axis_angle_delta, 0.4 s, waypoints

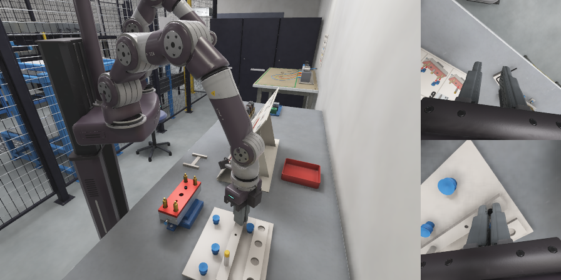R 393 -481 883, 0 0 -100, 81 58 0, 8. L 386 133 1086, 0 0 -100, 5 100 0, 30. Base. Camera 247 -892 1353, 13 88 -47, 99 -14 0

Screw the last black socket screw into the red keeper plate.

right position: 0.0 0.1 3.3; rotation: 0.20 0.46 0.87 0.8; gripper: 0.0
left position: 0.0 0.1 0.0; rotation: -0.98 -0.18 0.05 0.1
base: 0.1 0.0 0.1
